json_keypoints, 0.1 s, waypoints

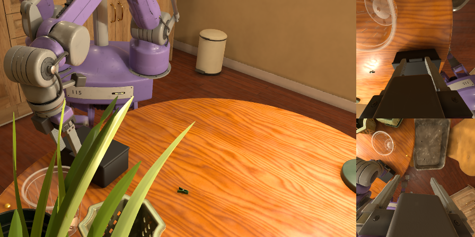R 529 -236 360, 0 0 -100, 0 -100 0, 80. L 477 -38 98, -21 17 -96, -63 -78 0, 49. Camera 1129 85 600, -83 15 -53, 13 99 9
{"right": {"points": [529.0, -235.6, 479.7, 529.1, -185.6, 359.8, 529.1, -285.6, 359.7]}, "left": {"points": [502.7, -58.3, 213.4, 455.4, -64.4, 98.0, 498.9, -10.8, 98.0]}}

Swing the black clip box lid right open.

{"right": {"points": [529.2, -235.5, 479.7, 529.3, -185.5, 359.7, 529.3, -285.5, 359.7]}, "left": {"points": [498.6, -53.5, 196.5, 451.2, -59.7, 81.2, 494.7, -6.1, 81.1]}}
